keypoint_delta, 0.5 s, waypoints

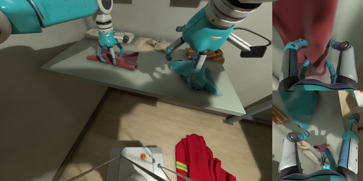R 140 154 249, -2 90 44, -100 1 -7, 60, tips 0 -37 123, 92 0 112, 0 37 123, -92 0 112. L -121 265 414, 0 100 0, 40 0 -92, 65, tips 0 42 123, 39 0 123, 0 -36 123, -38 0 123. Base. Head 0 52. Camera 1054, 0 79 61, 100 0 0

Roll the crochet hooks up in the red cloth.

R500500500504500500495500500t500501500i504500496m500500500r496500496 L498489495489502550520498478t500479496i475500493m500521494r524500494 B500500500 E499500
